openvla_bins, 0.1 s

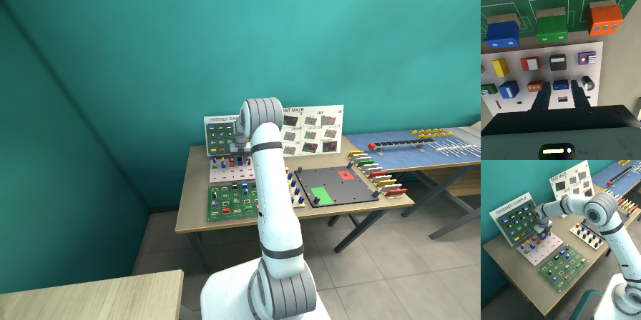R 0 11 929, 0 75 67, 99 -7 8, 37. Camera 1470, 0 -75 -67

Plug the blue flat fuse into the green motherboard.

128 128 129 128 128 128 85
